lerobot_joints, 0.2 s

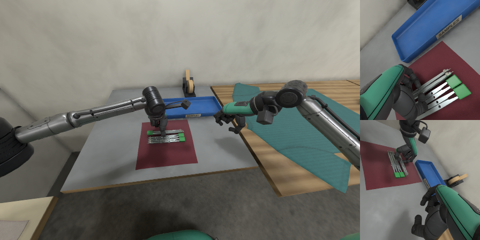R joints 27 60 -7 125 73 -76 -3, 467 -234 88, 1 1 -100, 77 64 1, 13, tips 17 27 107, 17 67 108, 6 43 74, -10 40 66, -21 39 60. L joints 89 26 -86 95 58 -81 70, 533 9 8, -26 0 -97, -97 1 26, 6, tips 18 -31 107, 18 -60 108, 6 -45 62, -10 -43 56, -22 -42 51. Torso joints 182. Base. Camera 177 -11 430, 71 -11 -69, -12 -99 3
{"right_j1.pos": 26.6, "right_j2.pos": 60.5, "right_j3.pos": -6.7, "right_j4.pos": 125.1, "right_j5.pos": 73.0, "right_j6.pos": -76.2, "right_j7.pos": -3.1, "right_grip.pos": 13, "right_thumb_x.pos": 17.2, "right_thumb_y.pos": 27.2, "right_thumb_z.pos": 106.6, "right_index_x.pos": 17.3, "right_index_y.pos": 66.6, "right_index_z.pos": 107.9, "right_middle_x.pos": 6.3, "right_middle_y.pos": 43.4, "right_middle_z.pos": 74.2, "right_ring_x.pos": -9.8, "right_ring_y.pos": 39.8, "right_ring_z.pos": 66.3, "right_little_x.pos": -21.0, "right_little_y.pos": 39.4, "right_little_z.pos": 59.6, "left_j1.pos": 89.0, "left_j2.pos": 25.5, "left_j3.pos": -86.3, "left_j4.pos": 94.9, "left_j5.pos": 57.8, "left_j6.pos": -81.4, "left_j7.pos": 70.4, "left_grip.pos": 6, "left_thumb_x.pos": 18.3, "left_thumb_y.pos": -31.3, "left_thumb_z.pos": 106.9, "left_index_x.pos": 18.5, "left_index_y.pos": -60.1, "left_index_z.pos": 108.2, "left_middle_x.pos": 6.2, "left_middle_y.pos": -44.8, "left_middle_z.pos": 62.4, "left_ring_x.pos": -10.0, "left_ring_y.pos": -42.7, "left_ring_z.pos": 55.8, "left_little_x.pos": -21.9, "left_little_y.pos": -42.1, "left_little_z.pos": 51.2, "t1.pos": 181.9, "forward.pos": 0.0, "left.pos": 0.0, "turn_left.pos": 0.0}

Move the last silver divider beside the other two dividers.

{"right_j1.pos": 26.6, "right_j2.pos": 60.5, "right_j3.pos": -6.7, "right_j4.pos": 125.1, "right_j5.pos": 73.0, "right_j6.pos": -76.2, "right_j7.pos": -3.1, "right_grip.pos": 13, "right_thumb_x.pos": 17.2, "right_thumb_y.pos": 27.2, "right_thumb_z.pos": 106.6, "right_index_x.pos": 17.2, "right_index_y.pos": 66.5, "right_index_z.pos": 107.8, "right_middle_x.pos": 6.3, "right_middle_y.pos": 44.0, "right_middle_z.pos": 74.0, "right_ring_x.pos": -9.9, "right_ring_y.pos": 39.8, "right_ring_z.pos": 66.3, "right_little_x.pos": -20.7, "right_little_y.pos": 39.4, "right_little_z.pos": 59.6, "left_j1.pos": 88.5, "left_j2.pos": 25.4, "left_j3.pos": -86.5, "left_j4.pos": 94.6, "left_j5.pos": 57.3, "left_j6.pos": -80.8, "left_j7.pos": 70.5, "left_grip.pos": 0, "left_thumb_x.pos": 18.1, "left_thumb_y.pos": -38.1, "left_thumb_z.pos": 103.1, "left_index_x.pos": 20.0, "left_index_y.pos": -51.2, "left_index_z.pos": 103.2, "left_middle_x.pos": 6.3, "left_middle_y.pos": -44.8, "left_middle_z.pos": 62.3, "left_ring_x.pos": -10.1, "left_ring_y.pos": -43.0, "left_ring_z.pos": 55.6, "left_little_x.pos": -21.6, "left_little_y.pos": -42.1, "left_little_z.pos": 51.3, "t1.pos": 182.0, "forward.pos": -0.1, "left.pos": 0.0, "turn_left.pos": 0.0}
